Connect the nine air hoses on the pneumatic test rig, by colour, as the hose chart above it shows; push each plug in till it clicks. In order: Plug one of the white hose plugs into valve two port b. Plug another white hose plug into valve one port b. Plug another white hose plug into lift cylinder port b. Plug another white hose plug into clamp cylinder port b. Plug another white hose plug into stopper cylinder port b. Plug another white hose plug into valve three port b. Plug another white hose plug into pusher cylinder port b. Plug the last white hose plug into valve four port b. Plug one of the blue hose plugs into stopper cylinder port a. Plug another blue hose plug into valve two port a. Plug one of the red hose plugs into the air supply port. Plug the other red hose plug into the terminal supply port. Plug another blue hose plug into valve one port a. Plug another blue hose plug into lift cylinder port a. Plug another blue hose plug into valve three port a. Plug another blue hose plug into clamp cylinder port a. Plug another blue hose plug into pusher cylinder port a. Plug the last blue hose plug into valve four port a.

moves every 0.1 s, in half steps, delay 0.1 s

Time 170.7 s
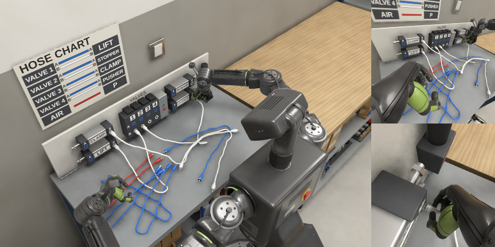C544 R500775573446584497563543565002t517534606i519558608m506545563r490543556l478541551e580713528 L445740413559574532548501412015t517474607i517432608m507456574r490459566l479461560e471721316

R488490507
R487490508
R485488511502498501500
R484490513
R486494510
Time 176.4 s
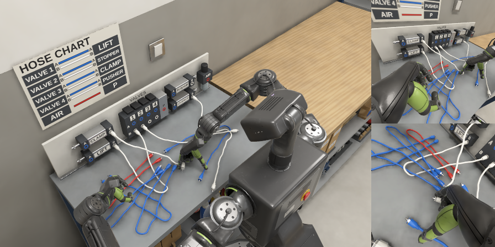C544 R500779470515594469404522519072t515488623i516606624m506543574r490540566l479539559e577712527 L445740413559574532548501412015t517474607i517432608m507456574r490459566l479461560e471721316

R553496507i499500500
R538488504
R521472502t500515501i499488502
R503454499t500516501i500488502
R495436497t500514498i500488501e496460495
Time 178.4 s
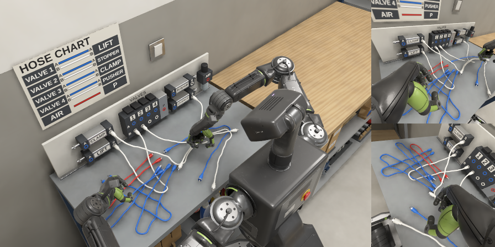C544 R509752472517594469403522513014t517526606i517567607m506543574r490540566l479539559e590699528 L445740413559574532548501412015t517474607i517432608m507456574r490459566l479461560e471721316

R535512555494444505500e545562516
R540516566491432506500e537576513
R542520570491426506500e524562507
R543522568491426506500i500499500
R543522568492424504500
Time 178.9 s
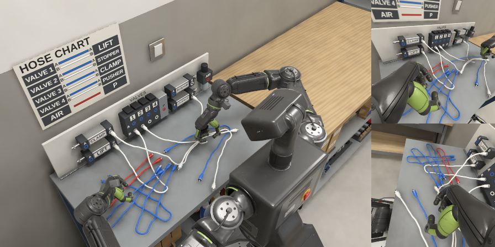C544 R519756489528593476411516456014t517526606i517568608m506543574r490540566l479539559e599715531 L445740414559574532548501412015t517474607i517432608m507456574r490459566l479461560e471721316

R545526569491422503500
R545528569490424500500e468520497
R543530571488424499500e462508496
R542532570489424498500e448506494
R543536568491422496500e445510492
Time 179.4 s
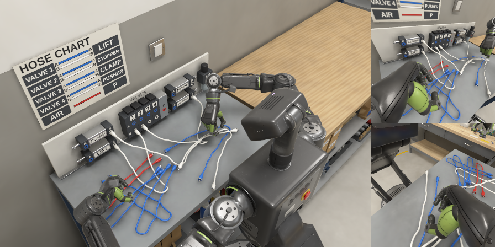C544 R530764509539592490462506408014t517526606i517567608m506543574r490540566l479539559e590721530 L445740413559574532548501412015t517474607i517432608m507456574r490459566l479461560e471721316

R542536563493428495500e450494492
R538540558496434495500e457480492
R530532545498450496500e464478492 Le498496499
R520524528499468497500e472486495
R510510517501482498500e482488498
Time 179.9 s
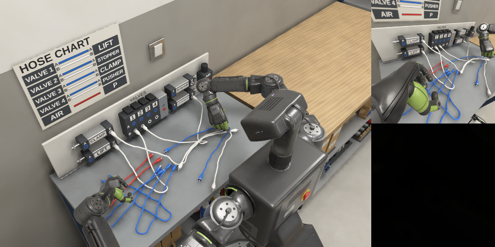C544 R540774524543590507517499401014t517526606i517567608m506543574r490540566l479539559e581718528 L445740413559574532548501412015t517474607i517432608m507456574r490459566l479461560e471720316

hold
hold
hold
R503500499
hold
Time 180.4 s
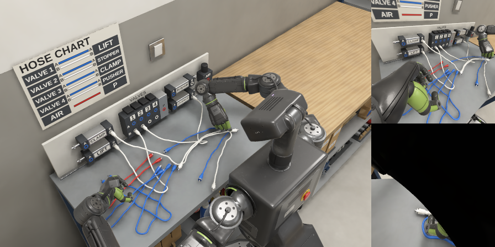C544 R540775526543590510522500402014t517526606i517567608m506543574r490540566l479539559e580717528 L445740413559574532548501412015t517474607i517432608m507456574r490459566l479461560e471721316

hold
R502500501
hold
R503500499
hold
hold
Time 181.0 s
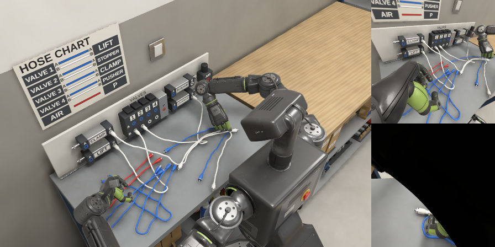C544 R540775526543590510522500402014t517526606i517567608m506543574r490540566l479539559e580718528 L445740413559574532548501412015t517474607i517432608m507456574r490459566l479461560e471721316

R512506501503498507500
R519514501505494513500e533490508
R530526502510492521500e554480510
R538534502514492526500e567488512
R530534502511494520500e550502508
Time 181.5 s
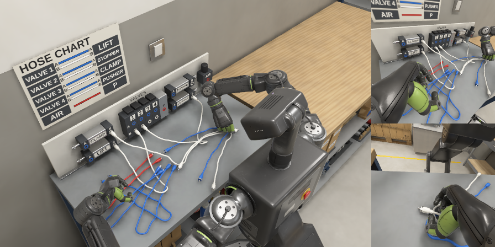C544 R545781527529594518527511404014t517526606i517567608m506543574r490540566l479539559e591715530 L445740413559574532548501412015t517474607i517432608m507456574r490459566l479461560e471720316

R516528501505496511500e522508503
R504518501
R502510501
R503504499
hold
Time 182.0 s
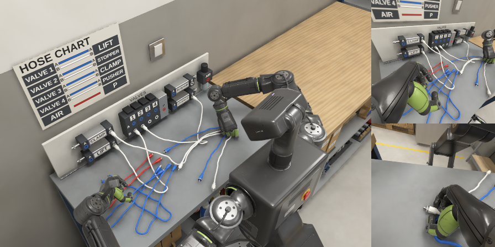C544 R547786527524595521528514405014t517526606i517567608m506543573r490540566l479539559e594717531 L445740413559574532548501412015t517474607i517432608m507456574r490459566l479461560e471720316

Ri500501500m500501501
Rt500505500i500495500
hold
R502500501
Rt500498500i501495500
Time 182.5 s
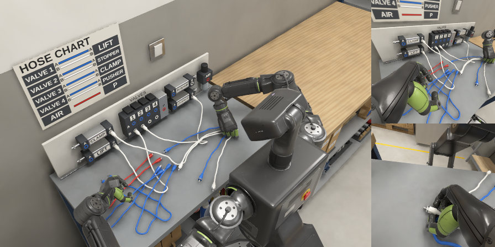C544 R547786527524595521528514405008t517530606i518563608m506544574r490540566l479539559e594717531 L445740413559574532548501412015t517474607i517432608m507456574r490459566l479461560e471720316

Ri501495500
hold
Ri500495500
Ri500495500
Ri500495500
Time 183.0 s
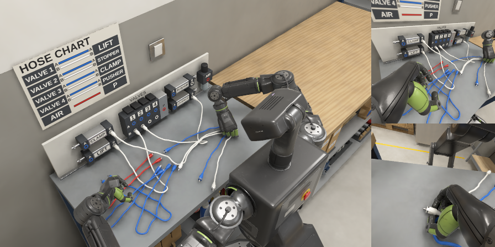C544 R547786527524595521528514405008t517527606i519556608m506544574r490540566l479539559e594717531 L445740413559574532548501412015t517474607i517432608m507456574r490459566l479461560e471720316

Rt500501500i500499500
Rt501508497i501494496m500499499r500500499l500500499
Rt502515494i503488492m500500497r500500497l500500497
Rt502519491i504484488l501500497
Ri504484489m500500497r500500497
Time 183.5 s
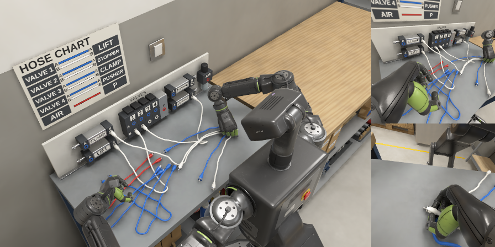C544 R547786527524595521528514405003t518532606i519555608m506544572r490540563l479539557e594717531 L445740413559574532548501412015t517474607i517432608m507456574r490459566l479461560e471720316

Rt501517491i504482488m500500497r500500497l501501498
Rm500500497l500500498
Rm500500497r500500497l500500498
Rm500500497r500500497l500500498
R503498499
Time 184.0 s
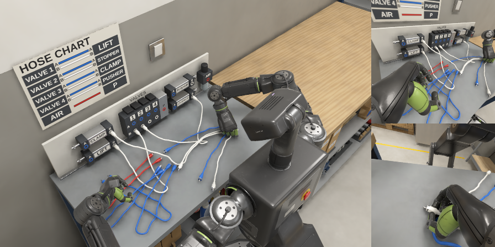C544 R547786527524595521528514405002t519533607i519556608m507544568r490540560l479540554e594717531 L445740413559574532548501412015t517474607i517432608m507456574r490459566l479461560e471720316

R503492499m500500497r500501497l500501498
R504484498
R503470499m500500497
R503460499m500501498r499501499l500501499
R503466499
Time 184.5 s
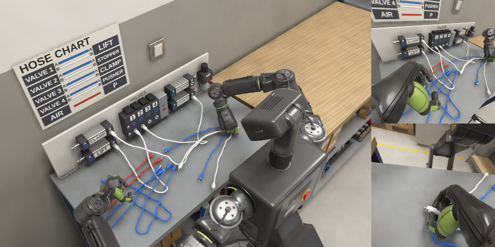C544 R547780527524595521528514405002t518533607i519556609m507544564r490541557l478541552e595714531 L445740413559574532548501412015t517474607i517432608m507456574r490459566l479461560e471720316

R503478499
R503488499r500502499
hold
hold
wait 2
R502496501
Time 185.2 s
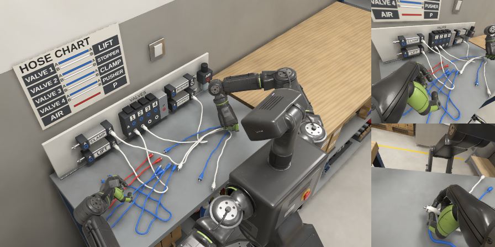C544 R547778527524595521528514405003t518533607i519556609m507545563r490543556l478542551e595713531 L445740413559574532548501412015t517474607i517432608m507456574r490459566l479461560e471720316

hold
hold
hold
R502496494500510500500
R497492486500522500500
R490488472498546499500e512494501
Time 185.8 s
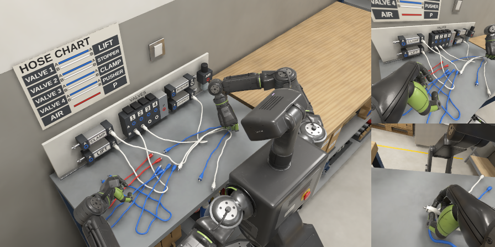C544 R546777526526595520523514404003t518533607i519556609m507545563r490543556l478542551e596713531 L445740413559574532548501412015t517474607i517432608m507456574r490459566l479461560e471720316

R482484459497570498500e522492500
R470482452495588497500e529496500
R460486448494598498500e543502501
R452486450494602498500e546502500
R447488454493604500500e546496497
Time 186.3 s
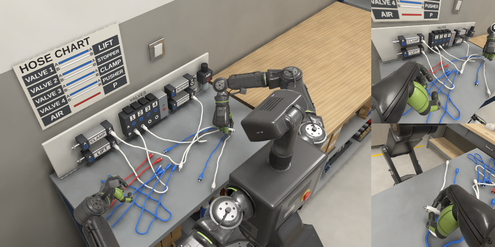C544 R538773513533594493451511413003t518533607i519556609m507545563r490543556l478542551e605712531 L445740413559574532548501412015t517474607i517432608m507456574r490459566l479461560e471719316

R444490462494602501500e549490495
R441484469493602503500e538484494
R443482480494590505500e528478495
R447486488497576505500e506464495
R450486495498570503500e495450494
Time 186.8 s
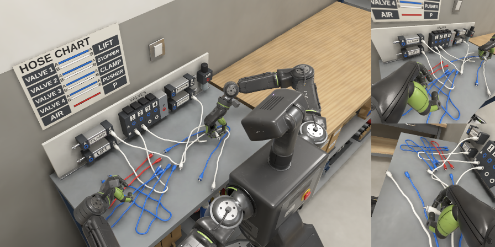C544 R522770504513593465402508484003t518533607i519556609m507545563r490543556l478542551e612706530 L445740413559574532548501412015t517474607i517432608m507456574r490459566l479461560e471720316

R458488498498562503500e486450493
R464488500499554504500
R468488500499550504500
R468488500498550503500e475482497
R467492506498556503500e480524508
